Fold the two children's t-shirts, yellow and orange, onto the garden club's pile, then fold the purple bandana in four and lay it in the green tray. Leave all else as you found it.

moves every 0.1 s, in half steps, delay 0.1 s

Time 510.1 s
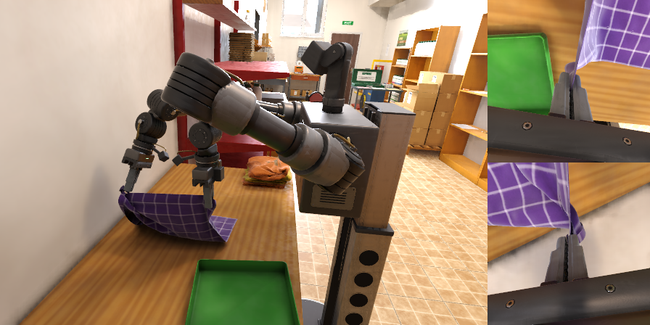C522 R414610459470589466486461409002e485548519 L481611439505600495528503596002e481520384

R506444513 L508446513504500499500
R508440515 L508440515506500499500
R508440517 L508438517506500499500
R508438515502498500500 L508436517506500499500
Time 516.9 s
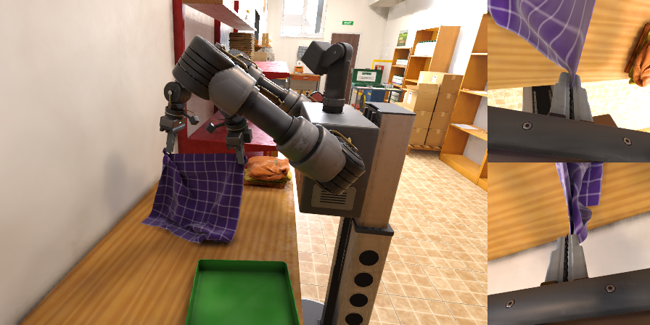C522 R438594506482598498479494402002e495518548 L504594486516595526524471592002e481512407

R513528535506502497500 L513528537506498497500e487520534
R511530537 L513528537506500499500
R511530537504500497500 L511530537506500499500
R511528539504500497500 L509530537506500497500
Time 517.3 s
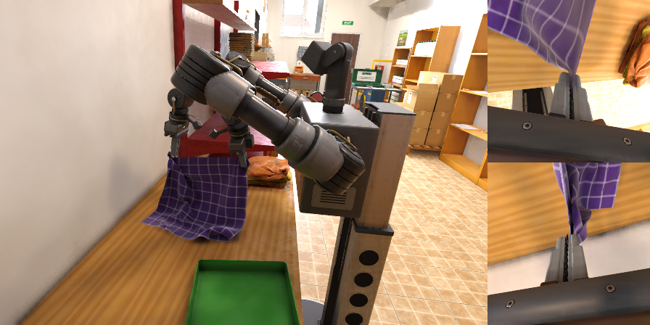C522 R440600513484599501478497402002e494520554 L507600493517594529524467591002e479516414

R511528539504500497500 L509528537508500497500
R510528539504500497500 L511528539508500499500
R510530539504500499500 L511528539508500499500
R510530539504500499500 L511530539506500499500
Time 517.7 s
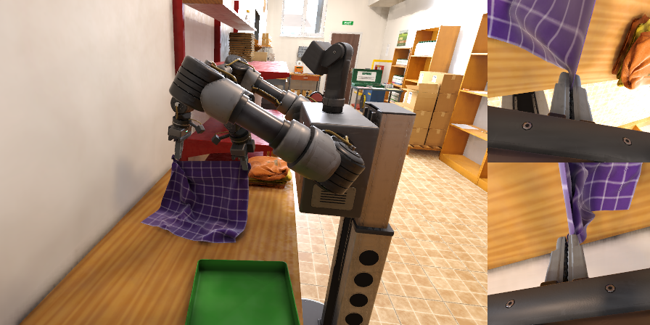C522 R442605520486599503478500402002e494523560 L509605501519592533523463590002e476522420

R510528539 L510528539506498497500
R509526533502500498500 L509526535506498497500
R506522527 L506522527506500499500
R505516520e504502514 L505516520
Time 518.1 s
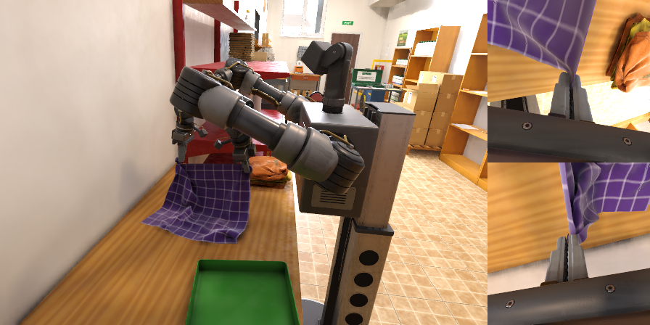C522 R444611528487599505478502402002e494526567 L511611508520591537522459589002e474528427

R504510514 L504510512502500500500
R503504508 L503504506
hold
hold
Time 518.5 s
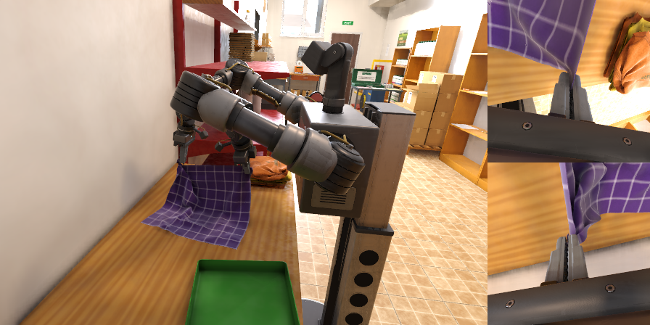C522 R444613530487599505478502402002e495527569 L511613510520590538522458588002e473530430

L500500500
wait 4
R501502494 L501502494
R502504486500498500500 L502506488502500502500
R502508473498494500500 L501512476
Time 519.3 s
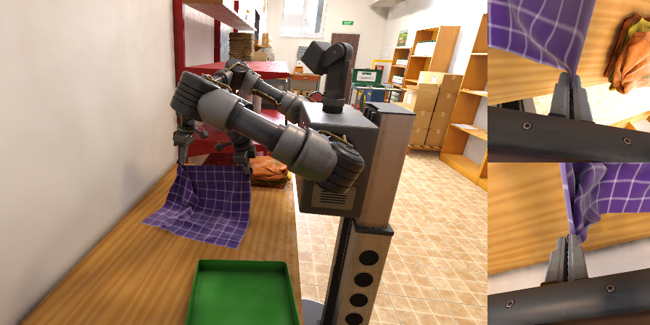C522 R444613530487599505478502402002e495527569 L511613510520590538522458588002e473531430

R499510466498492500500 L499518466500502502500e495504477
R498512460496494501500 L498522458500502502500e494504473
R496514458496496501500 L500522456501502504500e492506469
R494516456 L498520454
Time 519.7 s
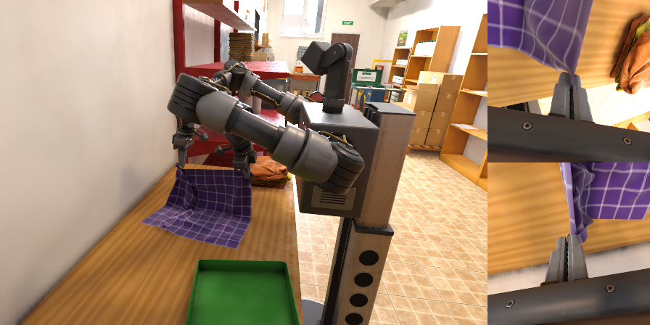C522 R444615524487599503482500402002e493528566 L511616504519590538523458588002e472532425

R492518457498498502500 L496520454500502502500
R492518457496498503500 L494520454
R492518459 L494518456
R494518460 L494518456500500502500
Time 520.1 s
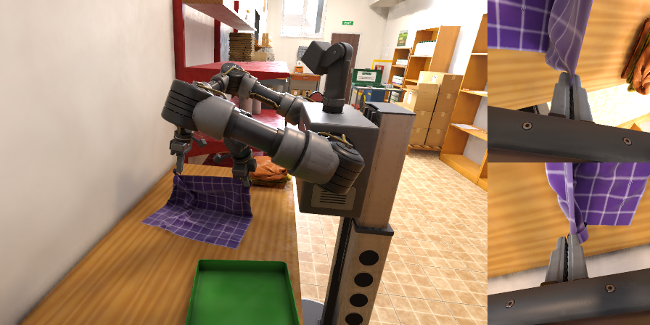C522 R443618515486599500484498401002e490531560 L510620496518590539525458587002e470534418

R492520461498500500500 L494520454
R492520459 L492522455500502502500
R492522459498500500500e486528474 L492522457500502502500
R492524461498500502500 L492526459
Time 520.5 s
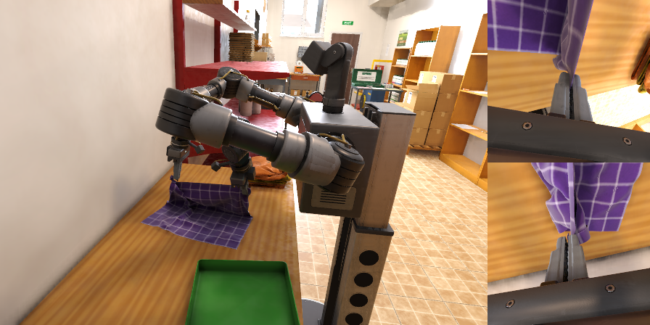C522 R442622507486599499484497401002e488535554 L509624487517590539526458587002e469538410

R491528463496502503500 L492530461501500504500
R491530463 L493532463501502504500e498522468
R492530461496500501500 L493532463501502504500
R494530460498500500500e490534471 L493532465501502504500
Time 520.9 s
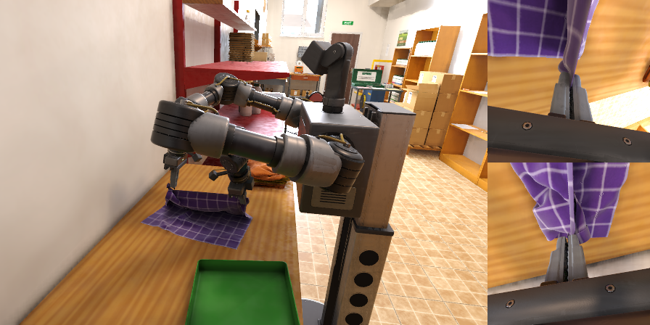C522 R440627500485599497483495402002e485540549 L507630479516591539527458586002e468543402

R494532460498502500500e490536469 L493534465
R495532462498502500500e490538469 L493534465501502504500
R493532465e494528469 L491534465
R493532465496502503500 L493534465501502504500
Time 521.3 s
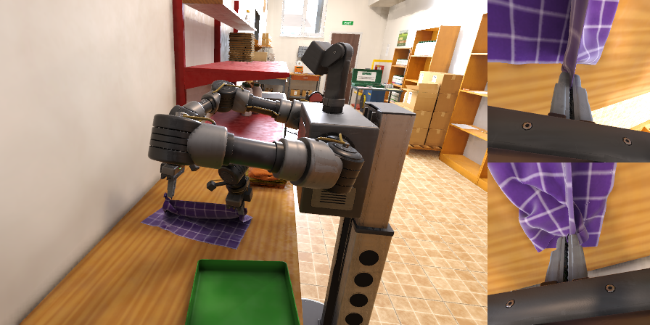C522 R439633492486599496483493402002e483547542 L506636472514591539529458586002e467549395

R491532463 L493532467
R491530463498502500500 L493530467
R491532463498502500500 L493530467500502502500
R491530467498504500500 L491530467
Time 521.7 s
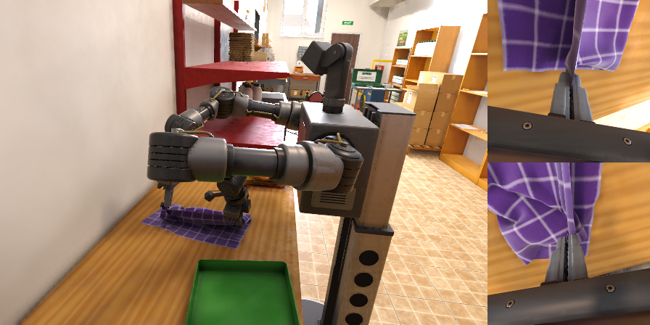C522 R437640485485599494482492402002e482552536 L504643466513591540531458586002e468556388

R492528471498504502500e498538472 L492528471
R495522478e499532478 L493520481500500502500
R496516486498502500500e500526484 L496514488
R497506492e501510490 L499506494
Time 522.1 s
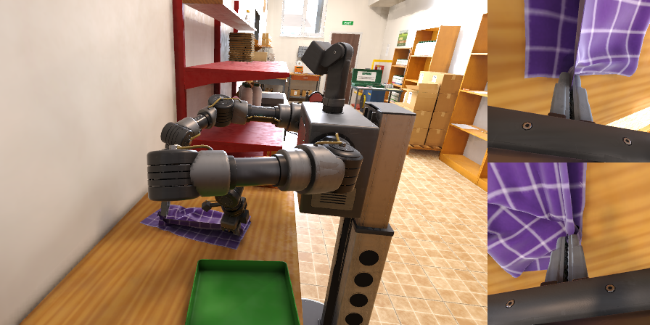C522 R436645479485599494480491403002e482559530 L503648460513591540532458585002e470561380

R500502498
hold
hold
hold
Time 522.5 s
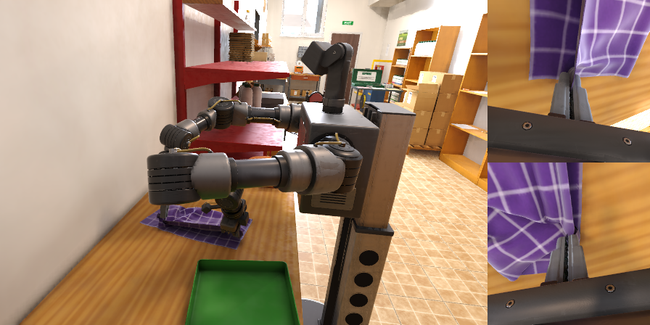C522 R436646478485599493479490403002e482560529 L502649459512591540532459585002e470562379

R499506496 L499504496
R497514492500498502500 L497510490
R496522486503496504500 L496514484
R496524484503496504500 L496516482
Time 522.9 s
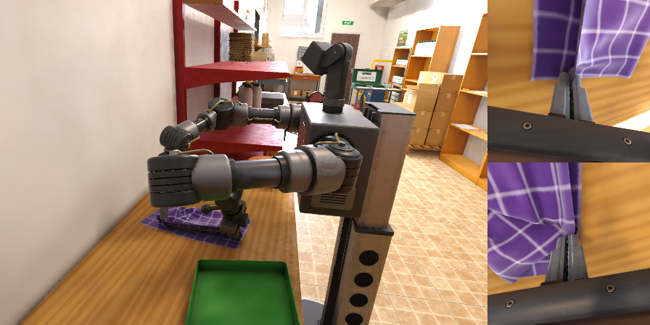C522 R435648477485599493480490403002e482561528 L502650458512591540532459585002e470563378

R496522486500496502500e502526486 L496516484
R499516490500496502515e499522492 L498512488
R497510496500498500507e499518494 L499506494
Re497506496
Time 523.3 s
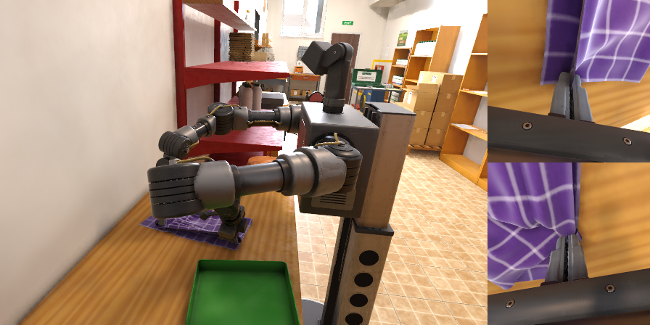C522 R435651475483598493483490402008e482565525 L501653455512591540532459585002e472566374

hold
hold
hold
hold
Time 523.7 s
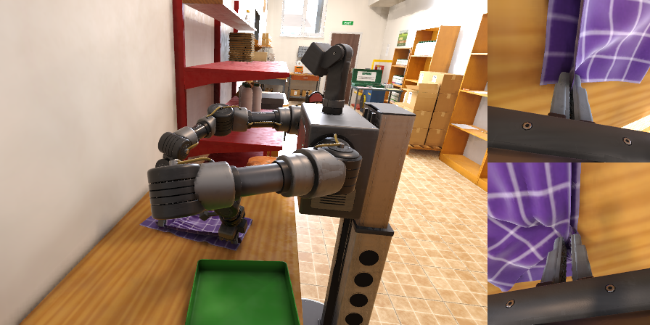C522 R435652475484598493483491402009e482566525 L501653455512591540532459585002e472566374

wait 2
R490502503500500502500
R479504507501500504500
R465506511499498506500
R457504512499498508500
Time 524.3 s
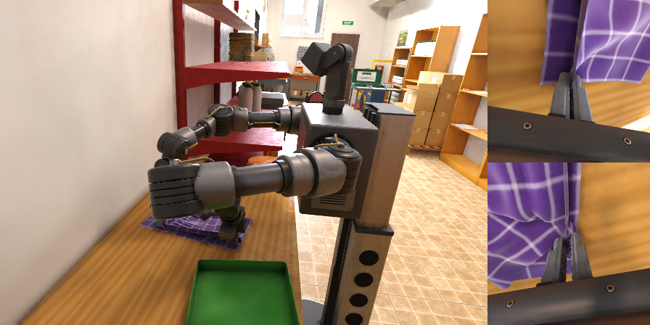C522 R432652476482598494483490402009e482566524 L501653455512591540532459585002e472566374

R454502515497496508500
R454500515497496508500
R452498517497496508500
R454498517497498508500
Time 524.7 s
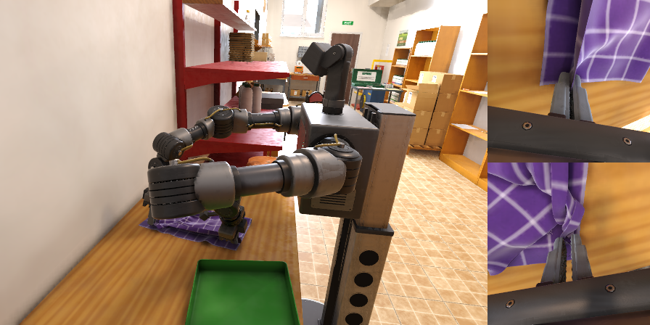C522 R423653478477597491486488402008e482568524 L501653455512591540532459585002e472566374

R456498518499496508500
R458494518499494508500
R466480515501492508500
R477466511503494508500
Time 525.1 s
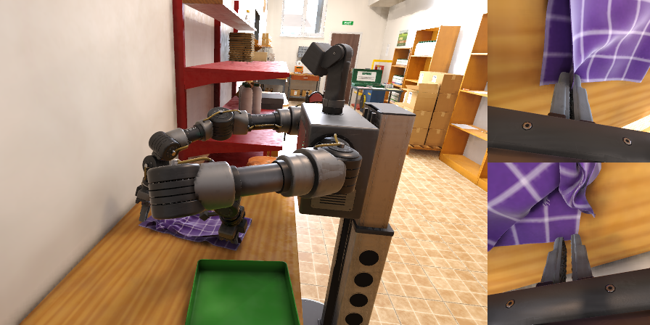C522 R415652482473596490490486401008e483569522 L501653455512591540532459585002e472566374

R487456510503494506500
R491454509503494504500
R495462509500494502500
R499472504500496502500e498474512
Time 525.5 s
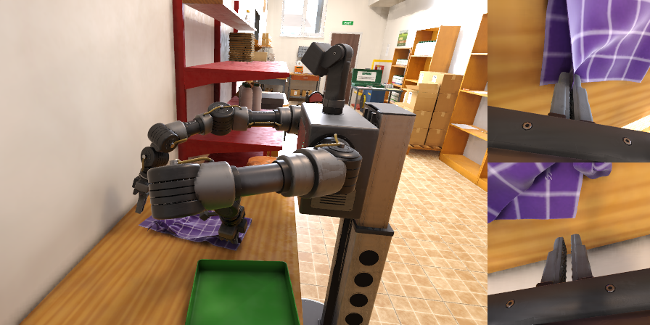C522 R412644484470595490494488401008e483565524 L501653455512591540532459585002e472566374

R500486502e499480508
Re502488498
hold
hold
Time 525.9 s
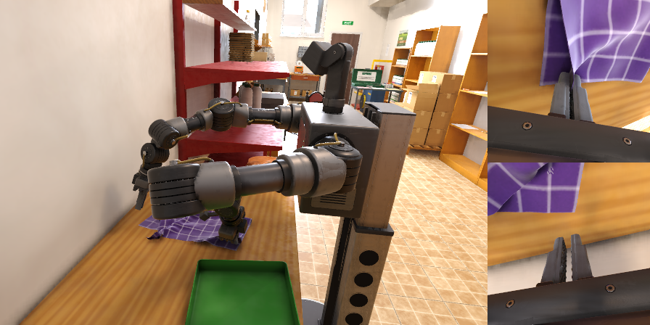C522 R412641484469595490496488401008e482561525 L501653455512591540532459585002e472566374

hold
hold
hold
R501494492502498502507
R503488479502496502526
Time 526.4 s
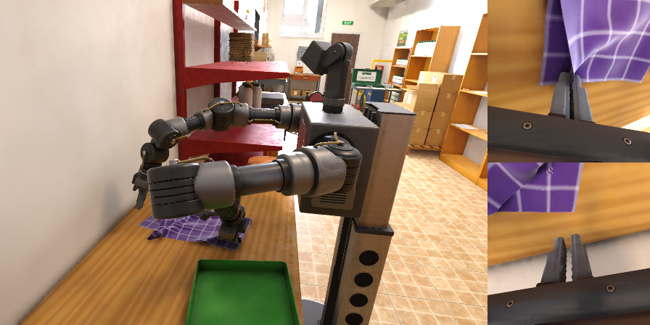C522 R412641484469595490496488401008e482561525 L501653455512591540532459585002e472566374

R509482460504490501500 L500500500
R517482445505488503500
R527488434505486505500
R539494430505484507500
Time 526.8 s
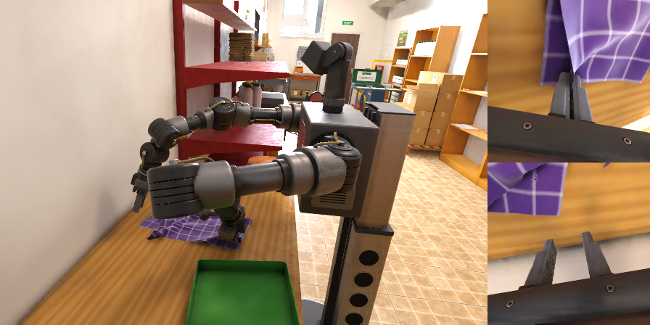C522 R414638476468594490502491400034e484559520 L501653455512591540532459585002e472566374

R549504435507484507500
R555512444507486507500
R548522453505488505500
R535528463505488503500
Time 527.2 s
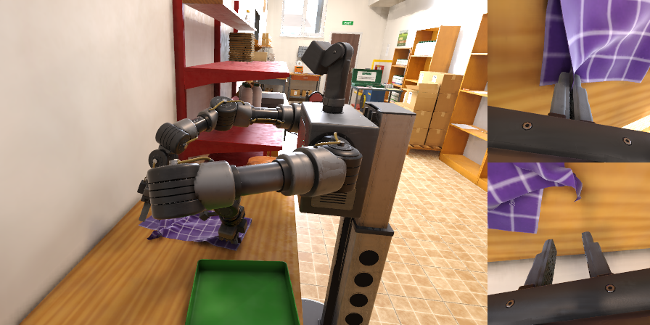C522 R423639464465593491513495401034e485558516 L501653455512591540532459585002e472566374

R521528475502490502500
R510524486502494500500e501522494
Re500518498
R502506500
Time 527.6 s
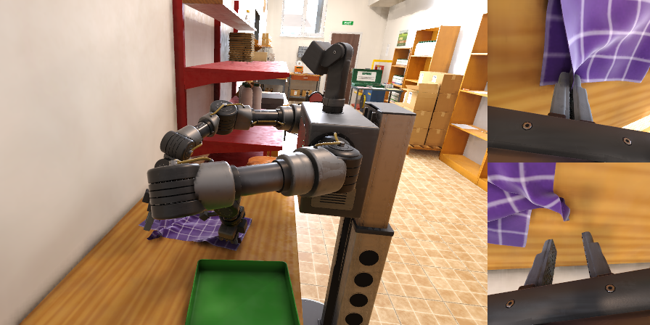C522 R427644459464593491518497402034e485561514 L501653455512591540532459585002e472566374

hold
hold
hold
R502508502
R502516502
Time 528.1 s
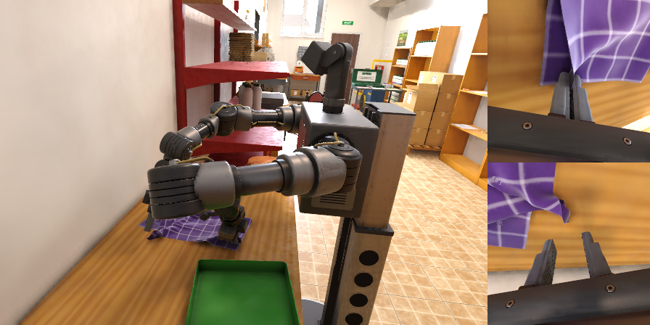C522 R427645459464593491518497402034e485562513 L501653455512591540532459585002e472566374

R504526501e497532505
R504530501e499540508
R502534502e499544504
R500532502
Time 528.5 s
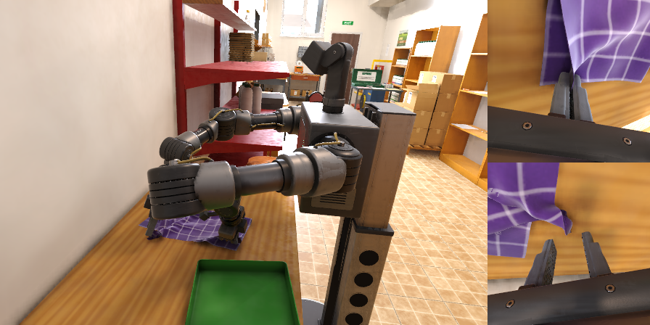C522 R428650459465593491518497402034e485567514 L501653455512591540532459585002e472566374

R502528500
R500516500
hold
hold
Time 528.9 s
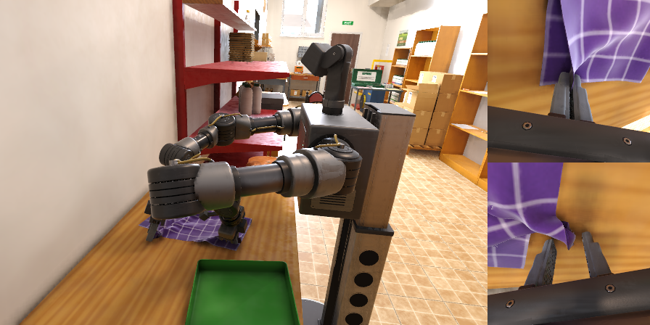C522 R428655459465593491518497402034e485572514 L501653455512591540532459585002e472566374

hold
R500500500500498500491
hold
hold
hold
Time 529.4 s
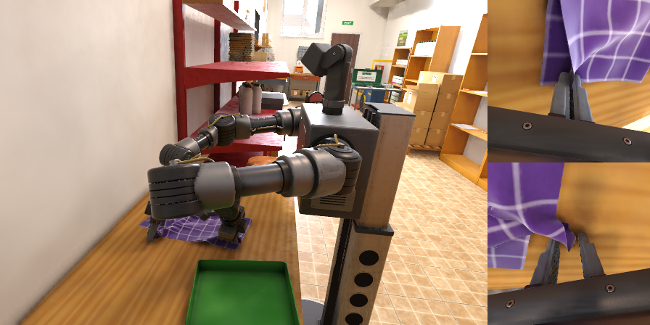C522 R428655459465593491519497402025e485572514 L501653455512591540532459585002e472566374

R500500502500502500492
hold
R500500500500500500500
hold
R502500500500500500491
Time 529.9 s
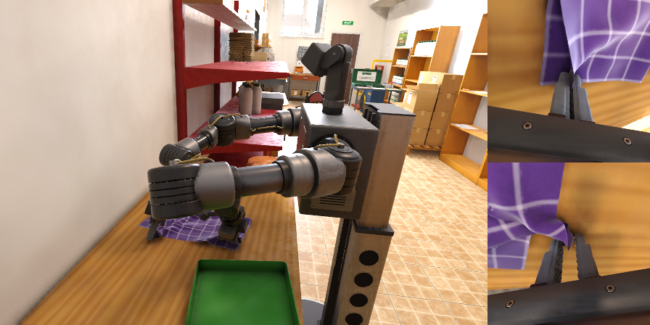C522 R428655459465593491518497402017e485573514 L501653455512591540532459585002e472566374

hold
hold
hold
R500500500500500500495
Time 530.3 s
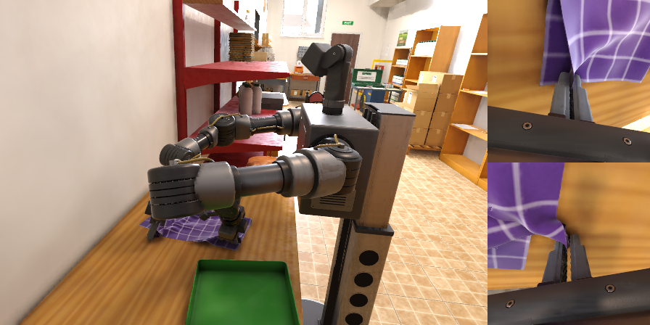C522 R428655459465593491518497402007e485573514 L501653455512591540532459585002e472566374

hold
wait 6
R497490505 L501494504
R495480511502502498500 L501488506
R489466524501506496500 L504480512500498500500
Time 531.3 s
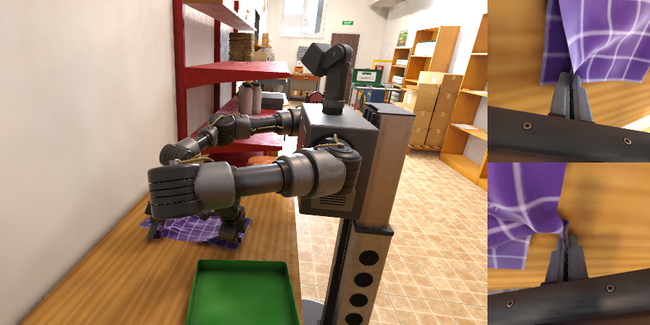C522 R428655460465593491518497402002e485572514 L501653455512591540532459585002e472566374

R486458532503508495500 L506474517
R485454538503510495500 L507470523
R488454542503510494500 L506466527500498498500
R490458546503510494500 L508466531
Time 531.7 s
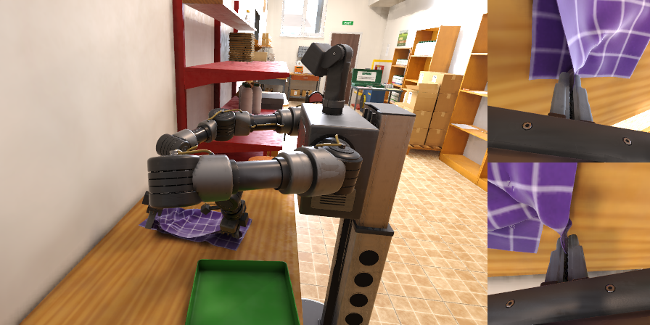C522 R425647465467594494514499401002e484567516 L502648458512591540531459586002e470562378

R491460548503510494500 L511466533
R495464549503512494500 L511466535499500496500
R495466551501512494500 L511466537
R497468553501512494500 L511464539499500494500
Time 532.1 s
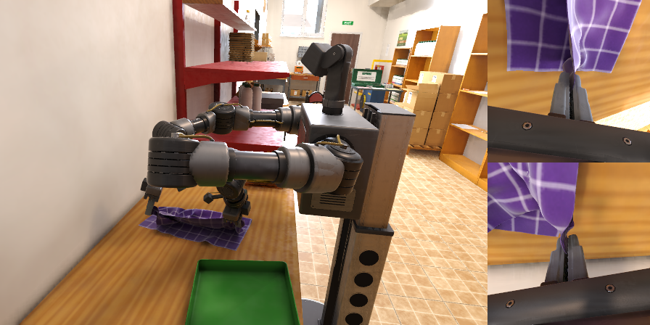C522 R424639474471596498507500400002e483562520 L504641464513591540530458586002e469555386

R498470555501510494500e496468531 L510464539
R500470557503510495500e498462531 L510466539499500496500
R504472556503510495500e501458534 L511468539499500496500
R508470555503510495500e503456538 L513468537499500496500
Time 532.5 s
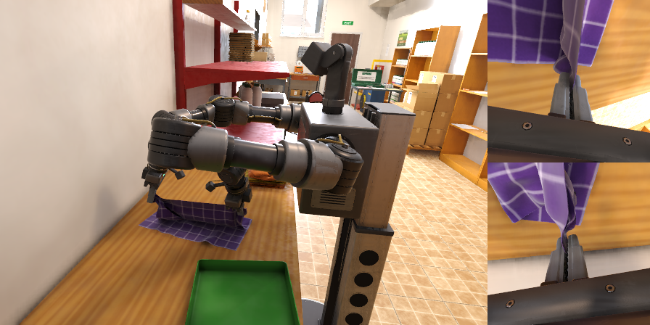C522 R423633485474597501499501400002e483556526 L506634472515591539529458586002e468548394

R508468555501508496500e504454540 L511468537499500496500
R509468553501508496500e505456538 L511470537
R509470553501506496500 L511470535498500498500
R512470555501506496500e507464537 L511470537498502498500e508460545
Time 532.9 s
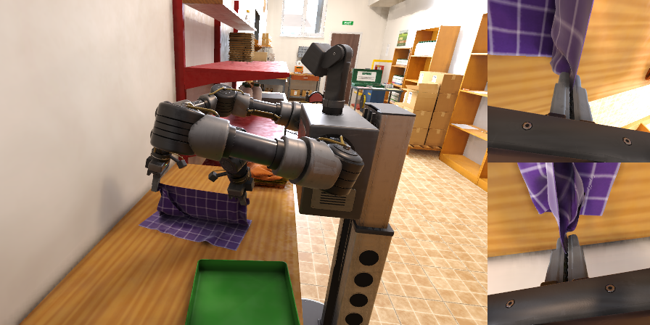C522 R424627496477597504493502400002e483548534 L508629479518591538527458587002e468543402

R512470555501506496500e510464539 L511470539496502499500e509462547
R514470557501506496500e510466539 L511472539e508470543
R516472556501506496500 L511472539498500498500e510474539
R514476559503506495500 L511476537
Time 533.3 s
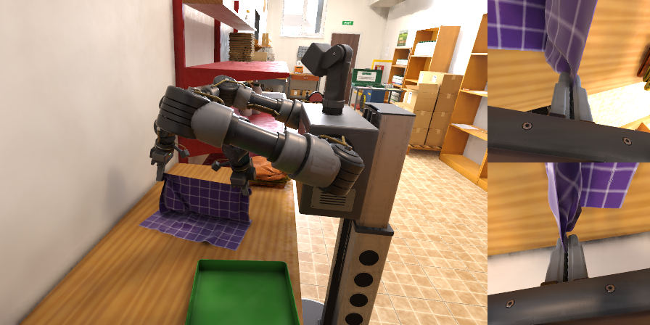C522 R427621506479598506489504401002e485541542 L510623487518591536528460587002e470536411

R512480557e511474539 L510478539497500496500
R512482557502504498500e513468539 L510480539
R514484555502506498500e516472540 L512480541
R516486554 L511484539502500498500
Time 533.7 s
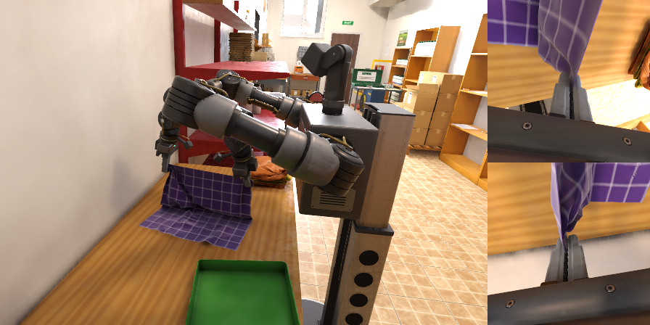C522 R429617517482598508486505401002e487536551 L512618494520592535527461588002e472532418

R515490550502504498500 L511486535
R510492539 L508492527
R506496525500502498500 L504496518
R504496514 L503498508
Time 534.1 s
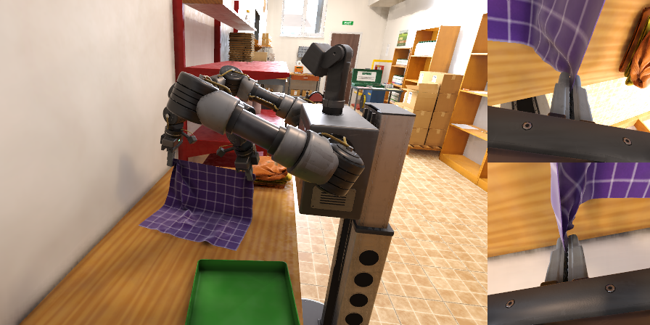C522 R432615527483598509483506402002e489533559 L514615501521591535527460588002e473530424

R503498504 L500498502500500500500
hold
L500500500
hold
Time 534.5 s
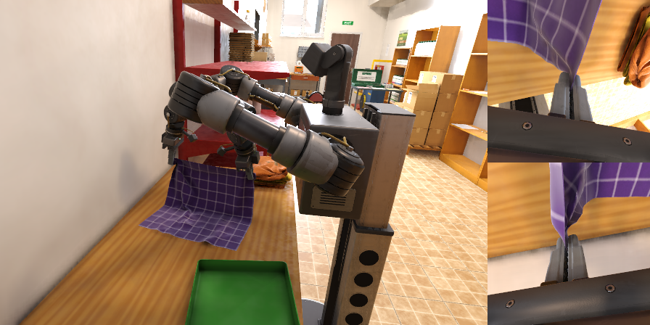C522 R433614529484598509483506402002e490533560 L514615502521591535527460588002e473530425

hold
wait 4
R499500494 L499500494
R498502488 L496502486500500502500
R497504478500500502500 L492504475501500504500
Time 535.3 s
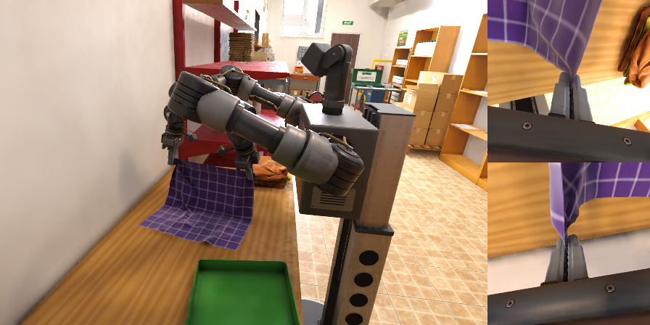C522 R432615528484598509483506402002e490533560 L514615502521591535527460588002e473530425

R496508470 L489508465501500504500
R495510462500500502500 L490510459501500504500
R492512461500500502500 L490514457501498504500
R490516461501500504500 L490516457501500504500
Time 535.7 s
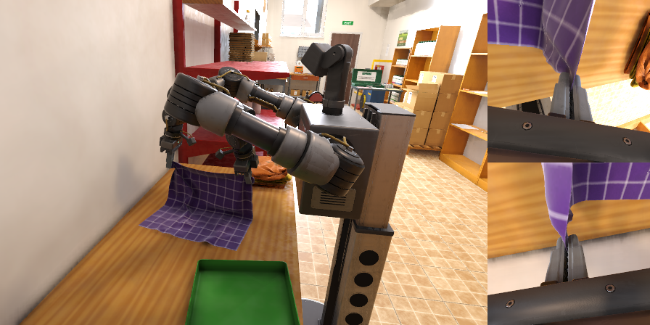C522 R432616522483598509483506402002e488534556 L512617495519592536528460588002e472531420

R489520463 L488520459501500504500
R489522463499502504500 L489522461e493514465
R489524465 L491526463500500502500e494516469
R489526467499502504500 L491528465503502504500e494518469
